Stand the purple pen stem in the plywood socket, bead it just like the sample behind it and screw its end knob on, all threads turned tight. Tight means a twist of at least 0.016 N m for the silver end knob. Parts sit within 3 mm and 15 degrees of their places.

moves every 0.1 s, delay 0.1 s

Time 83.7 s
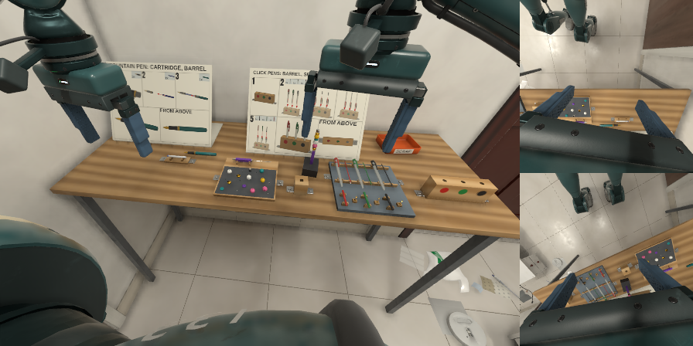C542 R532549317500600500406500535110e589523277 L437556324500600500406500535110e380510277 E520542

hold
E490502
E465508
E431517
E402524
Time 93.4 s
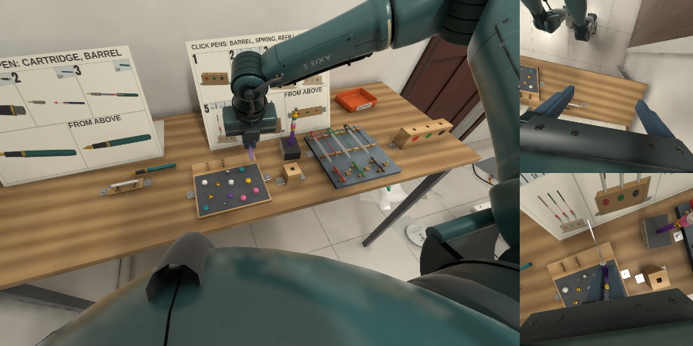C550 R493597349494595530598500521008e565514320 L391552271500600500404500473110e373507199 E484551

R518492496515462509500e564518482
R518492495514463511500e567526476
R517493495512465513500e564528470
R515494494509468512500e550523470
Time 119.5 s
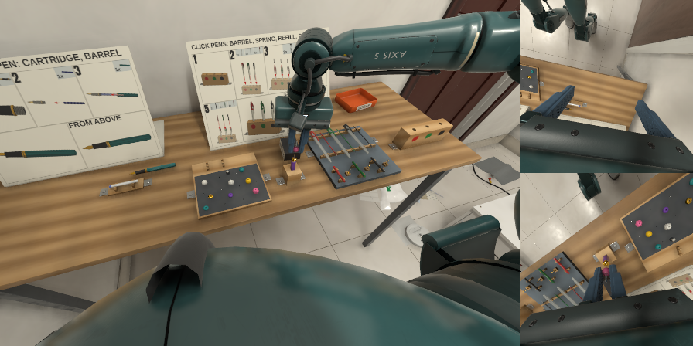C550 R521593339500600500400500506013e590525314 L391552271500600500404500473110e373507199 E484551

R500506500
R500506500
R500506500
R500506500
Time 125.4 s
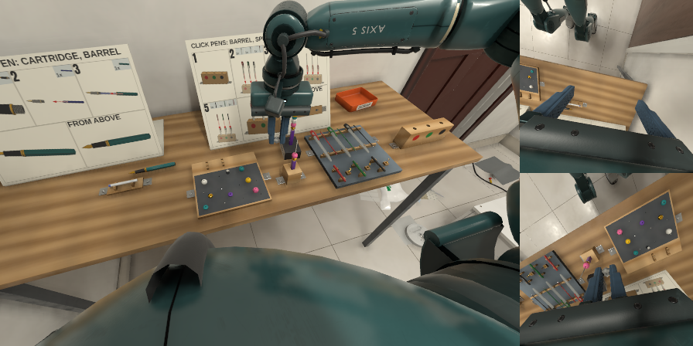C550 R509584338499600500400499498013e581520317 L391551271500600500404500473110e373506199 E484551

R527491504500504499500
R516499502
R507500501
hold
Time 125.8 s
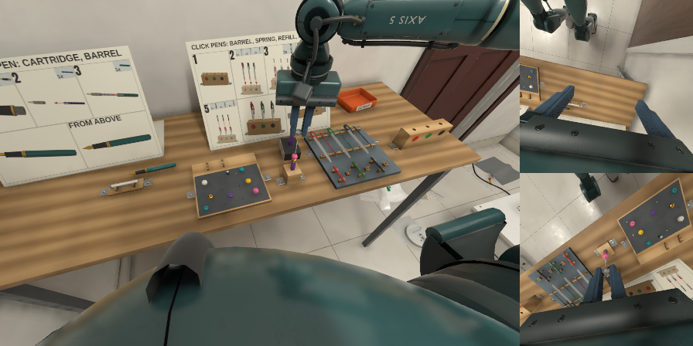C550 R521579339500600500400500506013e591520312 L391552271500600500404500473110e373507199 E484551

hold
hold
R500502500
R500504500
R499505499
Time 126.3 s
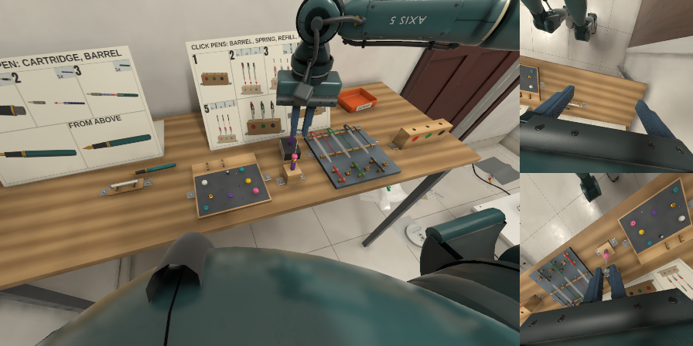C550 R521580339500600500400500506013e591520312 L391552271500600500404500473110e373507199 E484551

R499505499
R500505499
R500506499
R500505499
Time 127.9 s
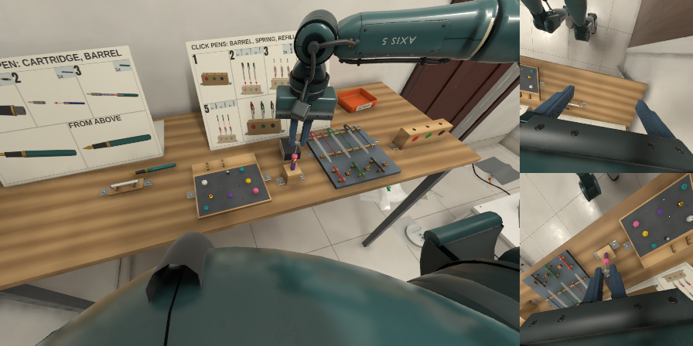C550 R521587339500600500400500506013e591523313 L391552271500600500404500473110e373507199 E484551

R500506500
R500506500
R500505500
R500505500
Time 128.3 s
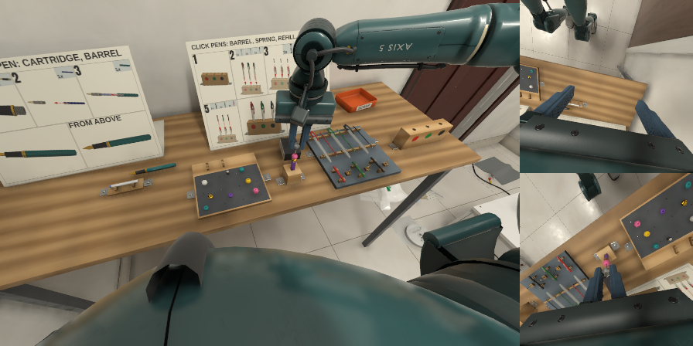C550 R521589339500600500400500506013e591524313 L391552271500600500404500473110e373507199 E484551

R500505500
R500506500
R500506500
R500506500
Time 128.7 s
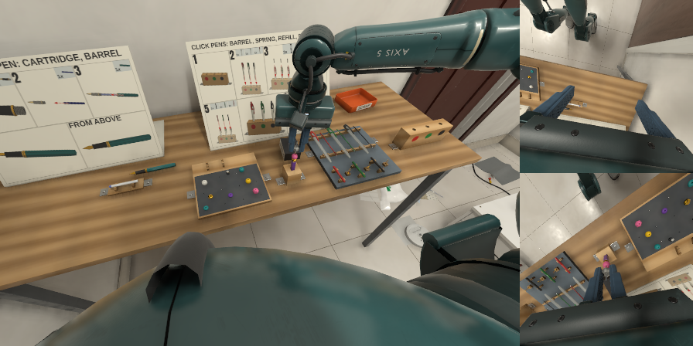C550 R521592339500600500400500506013e591525314 L391552271500600500404500473110e373507199 E484551

R500506500
R500505500
R500505500
R499504500
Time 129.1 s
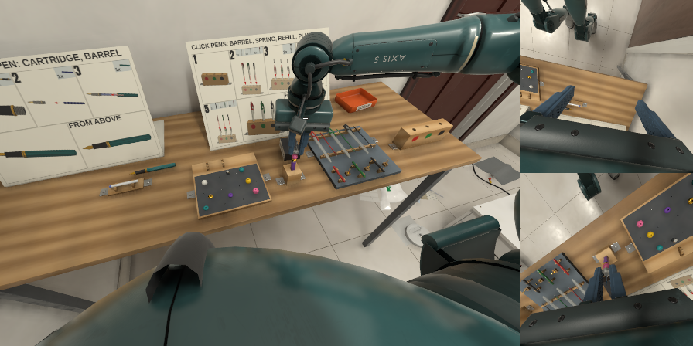C550 R521594339500600500400500506013e591526314 L391552271500600500404500473110e373507199 E484551

hold
hold
hold
R501500500500500500514
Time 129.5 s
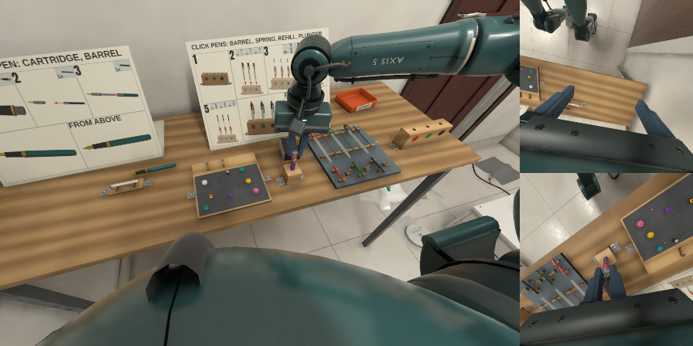C550 R521595339500600500400500506013e590526314 L391552271500600500404500473110e373507199 E484551

R501500500500500500509
R500500500
hold
R500490500e499493499
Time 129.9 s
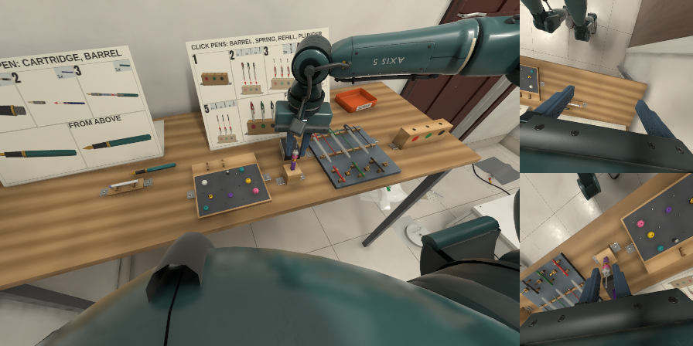C550 R521595339500600500400500506022e590526314 L391552271500600500404500473110e373507199 E484551

R501474500e502486496
R495463497
R484464493
R471475488
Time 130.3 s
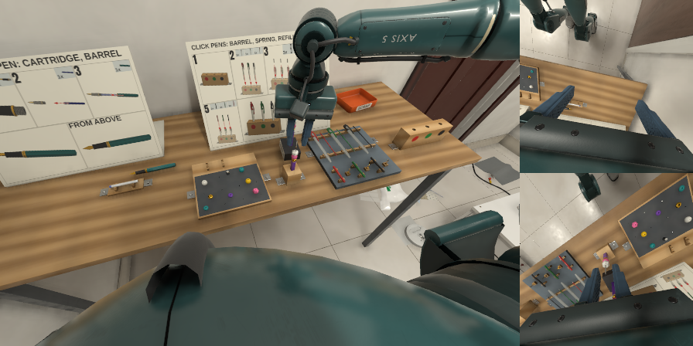C550 R519584338500600501400500506022e590522313 L391552271500600500404500473110e373507199 E484551

R461487482
R455498478e463490513
R453507478e458493513
R453513479
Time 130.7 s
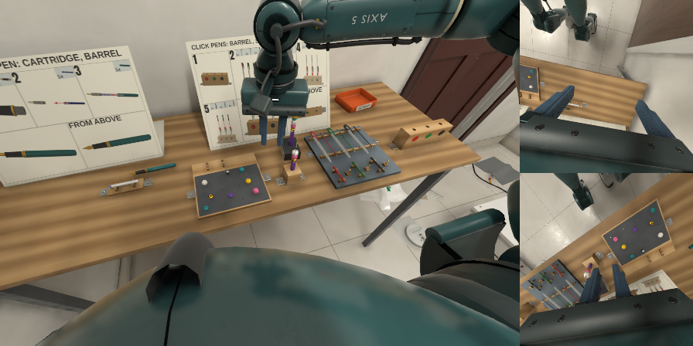C550 R505579331500600501400500506022e579517317 L391552271500600500404500473110e373507199 E484551

R455517480
R456522480
R458525481500501501500
R459529481
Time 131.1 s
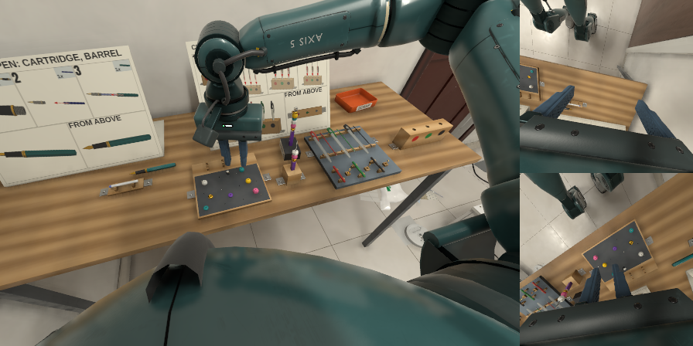C550 R484587322500600500400500507022e560518322 L391552271500600500404500473110e373507199 E484551

R462533483e458514502
R468536486
R475537489
R483534493
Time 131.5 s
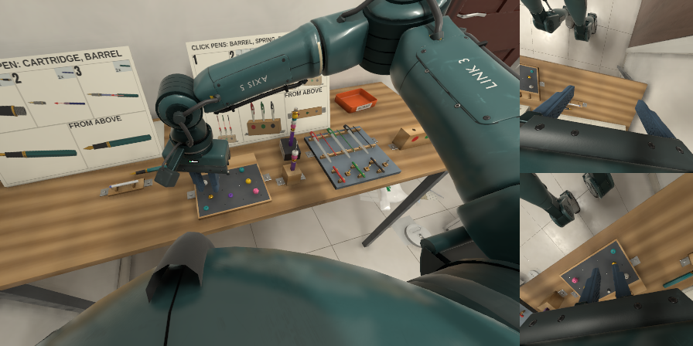C550 R469602315500600500400500507022e542524324 L391552271500600500404500473110e373507199 E484551

R491529496
R496520498
R499510499
R500502500500500500500
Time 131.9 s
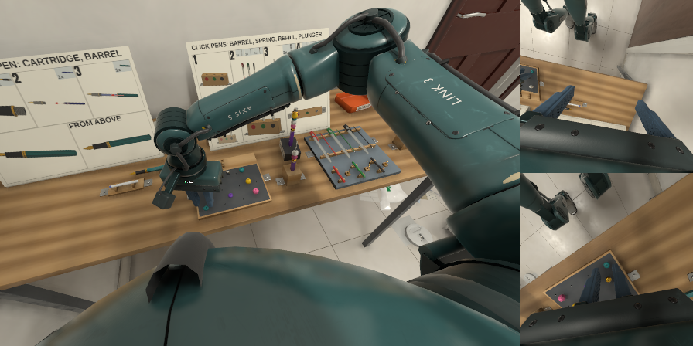C550 R465612314500600500400500507022e535532324 L391552271500600500404500473110e373507199 E484551

hold
hold
R500507501
R500515501
R500517500
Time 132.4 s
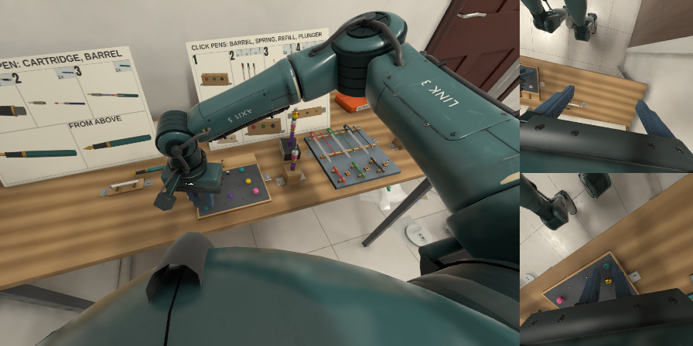C550 R465613314500600500400500507022e535533324 L391552271500600500404500473110e373507199 E484551

R499512500
R500506500
hold
hold
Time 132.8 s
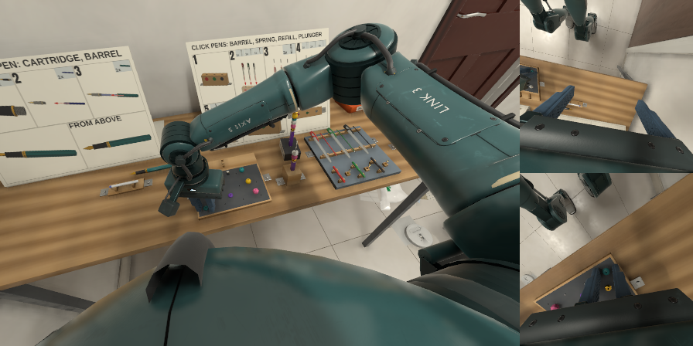C550 R465619314500600500400500507022e534536324 L391552271500600500404500473110e373507199 E484551

R500500500
R500500500500500500478
hold
hold
hold
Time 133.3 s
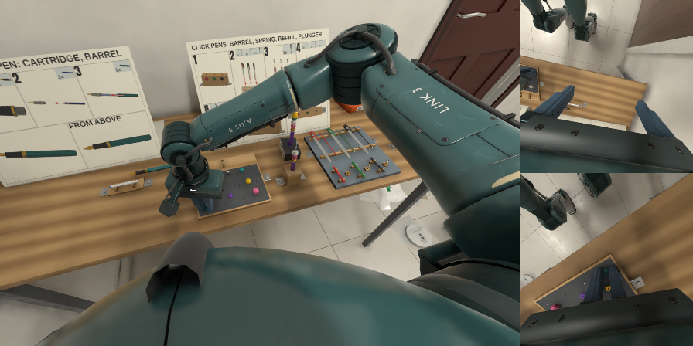C550 R465619314500600500400500507012e534536324 L391552271500600500404500473110e373507199 E484551

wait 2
R501498501
R505486502
R511472505
R521465510
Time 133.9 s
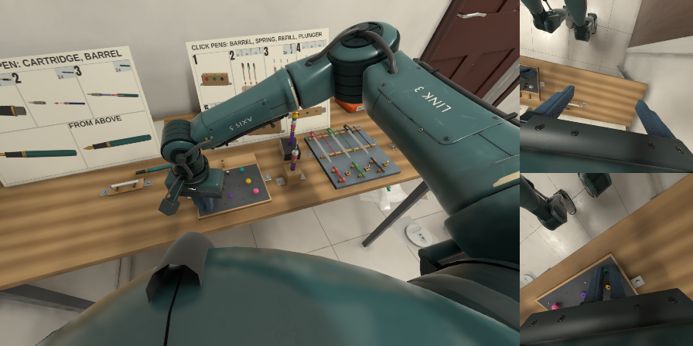C550 R466617314500600500400500507011e535534324 L391552271500600500404500473110e373507199 E484551

R529465514
R536468518e540478500
R539469518
R540471519
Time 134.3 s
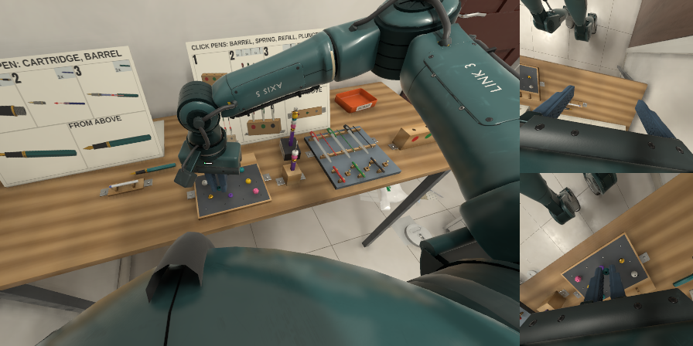C550 R477602320500600501400499507011e549525324 L391552271500600500404500473110e373507199 E484551

R540472520
R542475520
R543477520
R544478520e542492486
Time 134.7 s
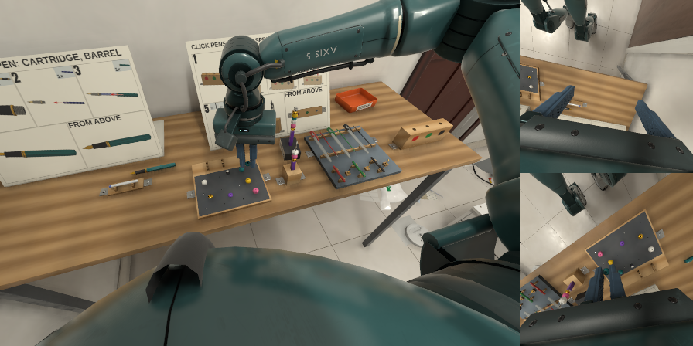C550 R494590328499600500400499507011e568520321 L391552271500600500404500473110e373507199 E484551

R543480519
R540483518
R536487516
R527494513
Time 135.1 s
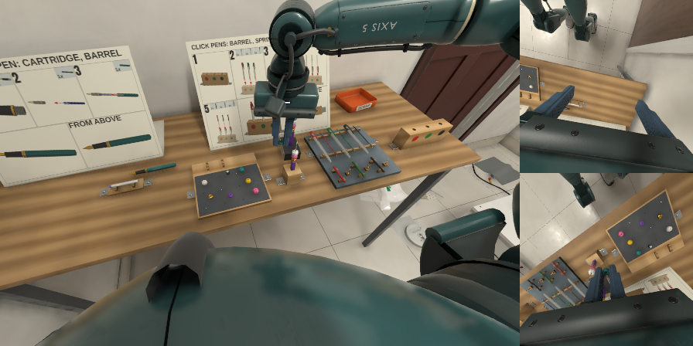C550 R512582335499600500400499507011e584518315 L391552271500600500404500473110e373507199 E484551

R518500509
R509502505500499499500
hold
hold
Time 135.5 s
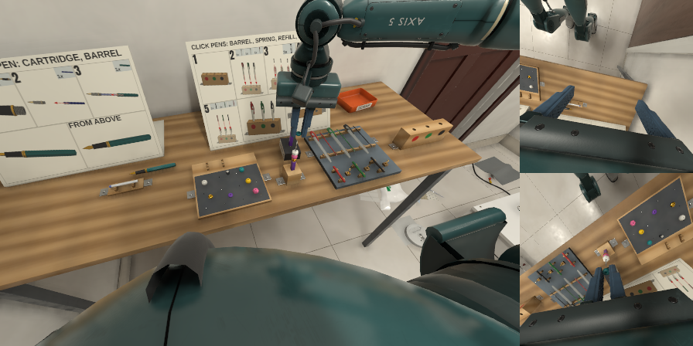C550 R521580339500600500400500507011e591519312 L391552271500600500404500473110e373507199 E484551

hold
R499501499
R499503499
R499505499
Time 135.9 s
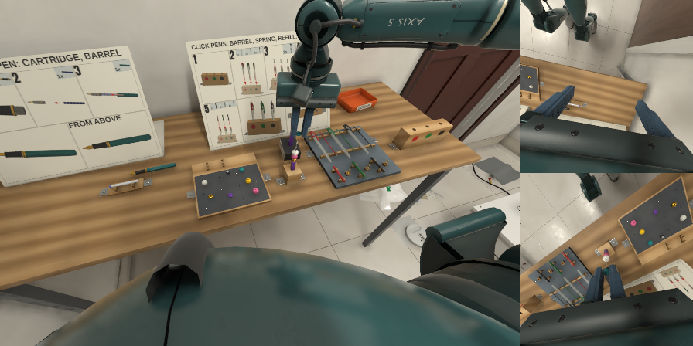C550 R521581339500600500400500506011e590519312 L391552271500600500404500473110e373507199 E484551

R500506498
R500505498
R500505500
R500505501
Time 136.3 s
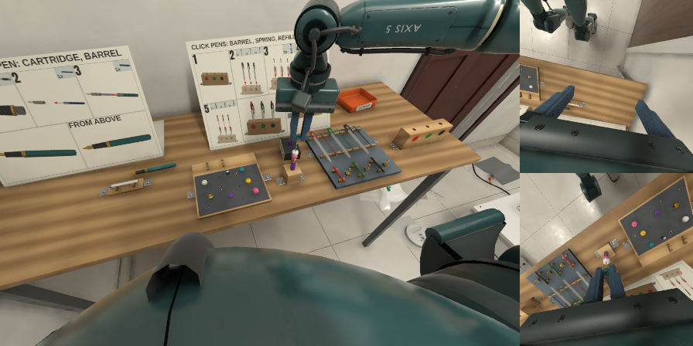C550 R521583339500600500400500506011e591520313 L391552271500600500404500473110e373507199 E484551

R500504500
hold
R500502500
R500503500
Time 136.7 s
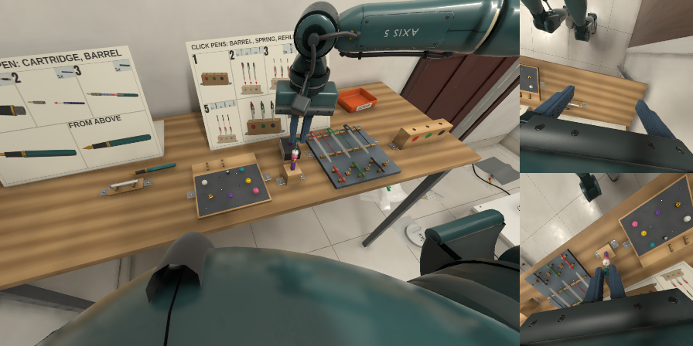C550 R521584339500600500400500506011e590521313 L391552271500600500404500473110e373507199 E484551

hold
R500503499
R500504499
R500505500
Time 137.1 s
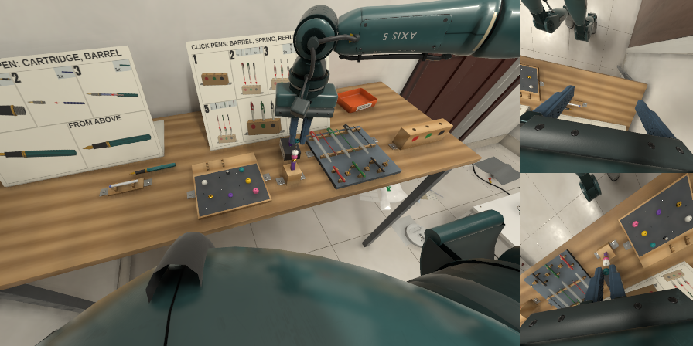C550 R521586339500600500400500506011e590521313 L391552271500600500404500473110e373507199 E484551

R500505500
R499505500
R499506500e500498500
R500506500
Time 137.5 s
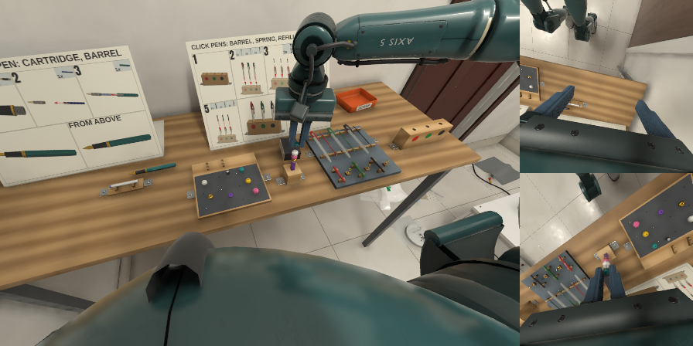C550 R520588338500600500400500506011e590522313 L391552271500600500404500473110e373507199 E484551

R500505500
R500505500
R500505500
R500505500
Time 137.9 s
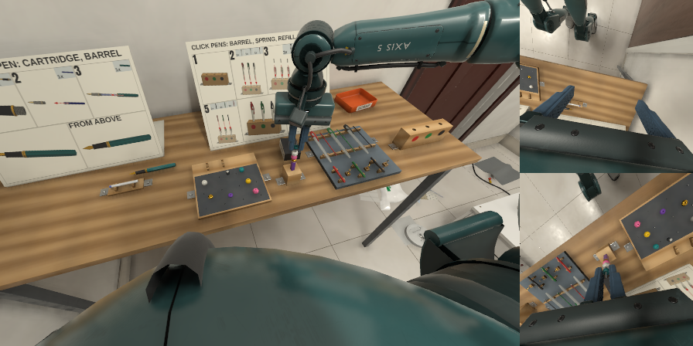C550 R521590339500600500400500506011e590522313 L391552271500600500404500473110e373507199 E484551

R501505500
R501504500
hold
hold
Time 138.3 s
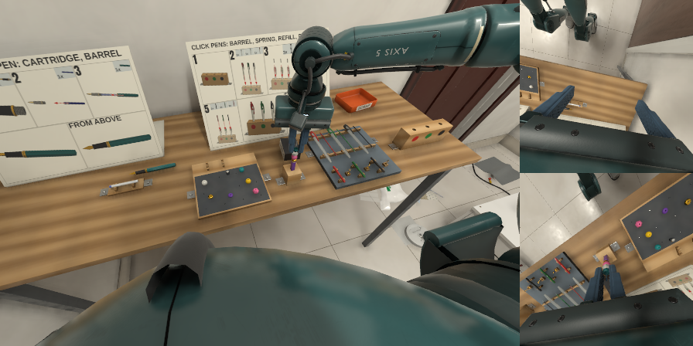C550 R521592339500600500400500506011e590523314 L391552271500600500404500473110e373507199 E484551

hold
R500500500500500500514
R500500500500500500512
hold
hold
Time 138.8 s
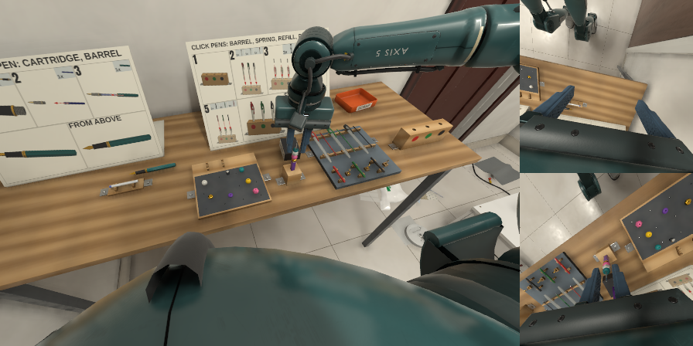C550 R521592339500600500400500506024e590523314 L391552271500600500404500473110e373507199 E484551

R499491500
R499476500
R494468499500502500500
R487473497500505500500
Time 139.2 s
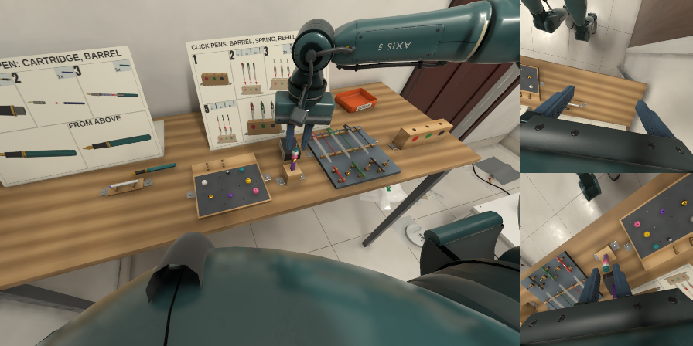C550 R521590338500600500400500506023e590522313 L391552271500600500404500473110e373507199 E484551

R477488496500509500500
R467506496500513500500
R462520495500516500500e465499515
R462528494500517500500
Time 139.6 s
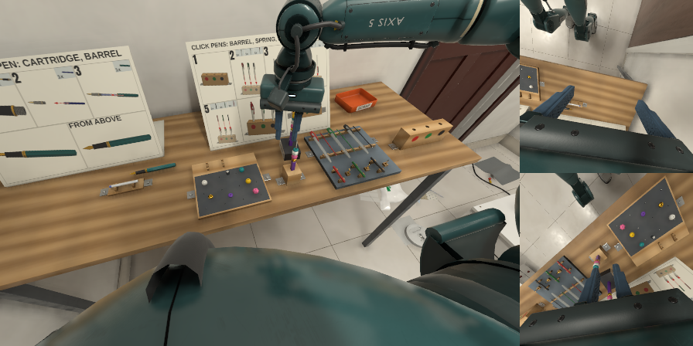C550 R512582337500600500402500519023e583518316 L391552271500600500404500473110e373507199 E484551

R467534495500517500500
R472539497500517501500
R477540498500517501500
R481539496500515501500
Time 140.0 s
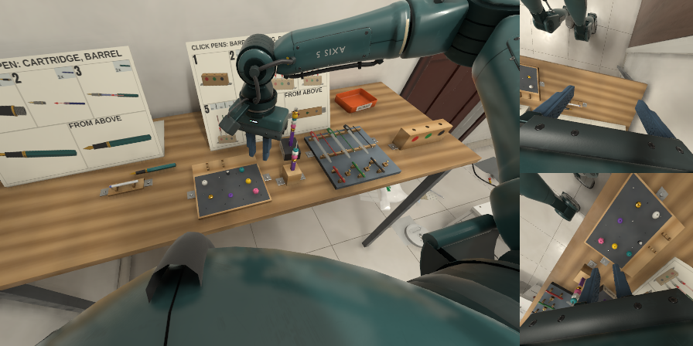C550 R497596335501600500409501542023e569522322 L391552271500600500404500473110e373507199 E484551

R486534496501511500500
R493527498
R497517500e495505501
R500508500
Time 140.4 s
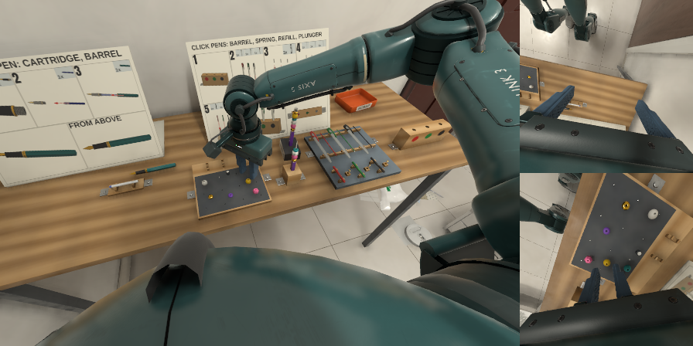C550 R491610334501600500417500556023e561529325 L391552271500600500404500473110e373507199 E484551

hold
hold
hold
R500507500
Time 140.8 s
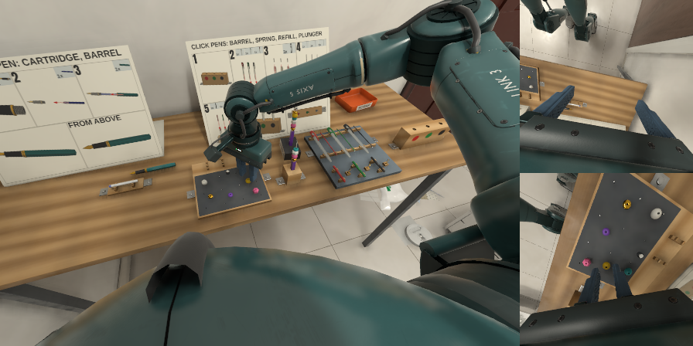C550 R491612334500600500417500556023e560529325 L391552271500600500404500473110e373506199 E484551

R500513499
R500515499
R499511500
R500507500
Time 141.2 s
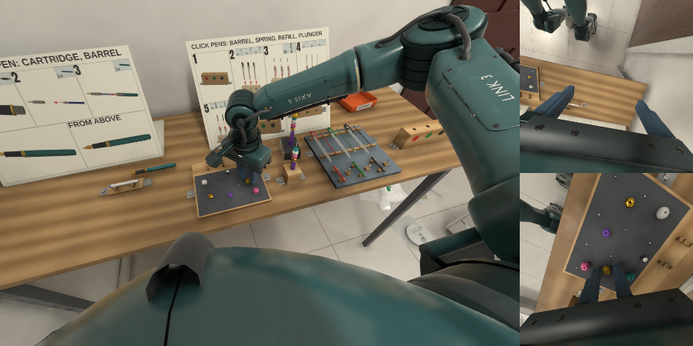C550 R491616334500600500417500556023e559531325 L391552271500600500404500473110e373506199 E484551

R500502500
hold
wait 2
R500500500500500500476
hold
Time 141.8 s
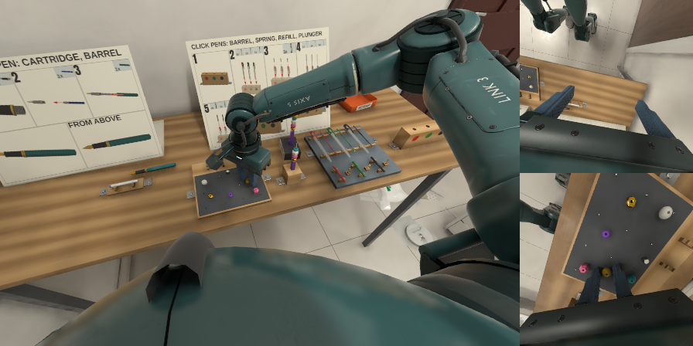C550 R491617334500600500417500556023e559532325 L391552271500600500404500473110e373506199 E484551

hold
hold
hold
hold
R501497500
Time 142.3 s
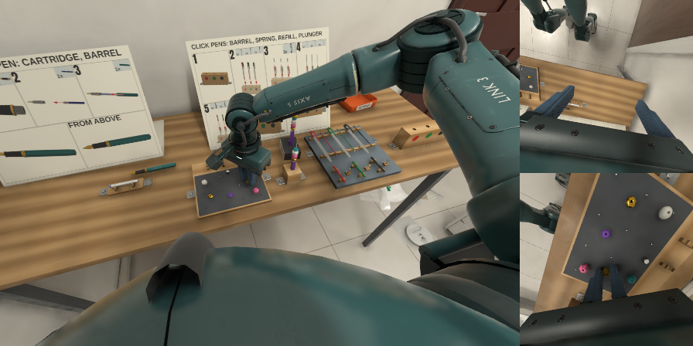C550 R491617334500600500417500556013e559532325 L391552271500600500404500473110e373506199 E484551

R502482500500499500500
R503465500500497501500
R508455501500491500500
R515453503499485500500
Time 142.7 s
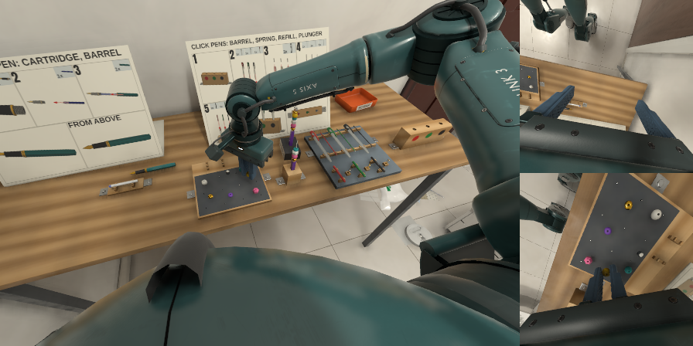C550 R492608334500600501415499553013e561529324 L391552271500600500404500473110e373506199 E484551

R522455504499482500500
R527459505500481500500e529480489
R532462506500481499500
R535465507500482499500
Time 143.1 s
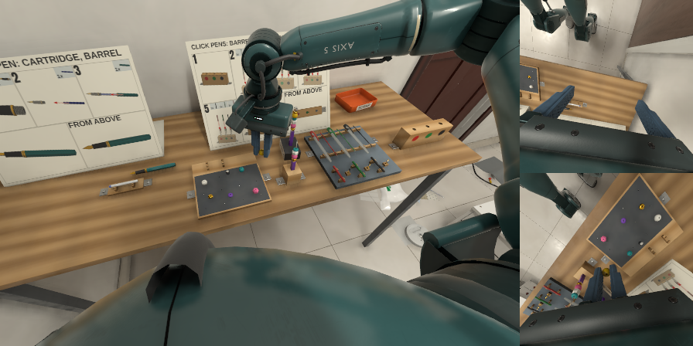C550 R502590336499600501404499529013e572521321 L391552271500600500404500473110e373507199 E484551

R536473507499484500500
R535480507500486500500
R529491505500491499500
R520500503
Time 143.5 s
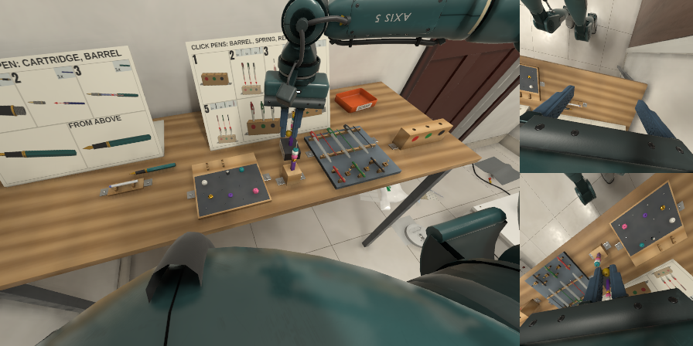C550 R517579338499600501400499508013e586518314 L391552271500600500404500473110e373507199 E484551

R510503502
hold
hold
hold
R500502500
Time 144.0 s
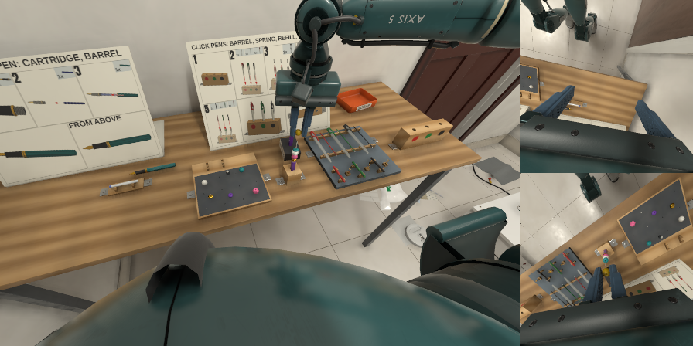C550 R520580339500600500400500506013e590519312 L391552271500600500404500473110e373507199 E484551

R501504499
R501505499
R501506499
R501507500
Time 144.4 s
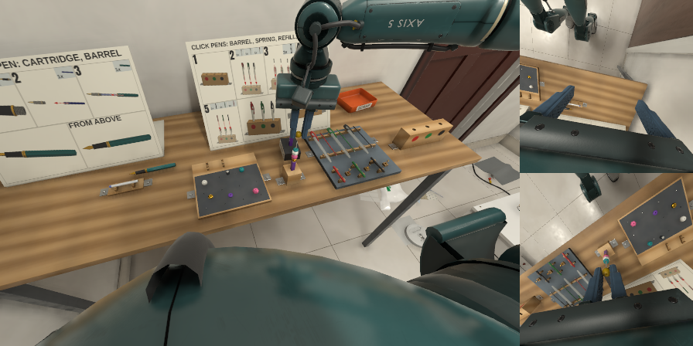C550 R521581339500600500400500506013e591519312 L391552271500600500404500473110e373507199 E484551

R501506500
R500505500
R500504500
R500503500
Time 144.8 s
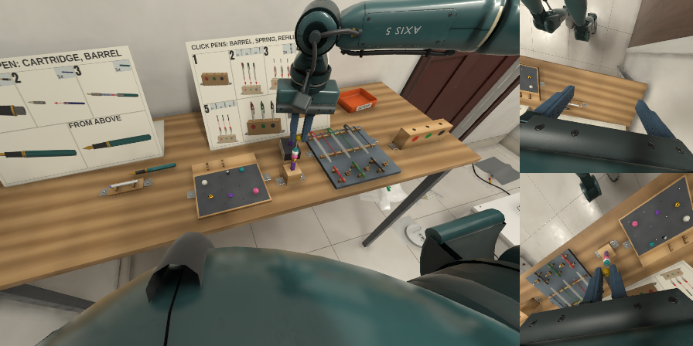C550 R521584339500600500400500507013e591520313 L391552271500600500404500473110e373507199 E484551

R500502500
R500502500
R500503500
R500504500
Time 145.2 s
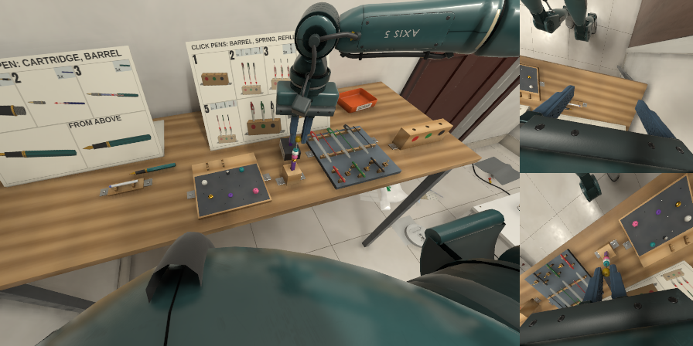C550 R521585339500600500400500507013e591521313 L391552271500600500404500473110e373507199 E484551

R500505500
R500505500
R500505500
R500506500e500499500
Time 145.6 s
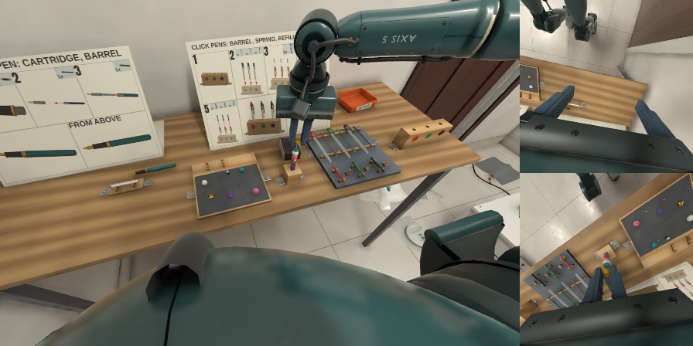C550 R521586339500600500400500507013e591522313 L391552271500600500404500473110e373507199 E484551

R500506500
R500505500
R500505500
R500504500
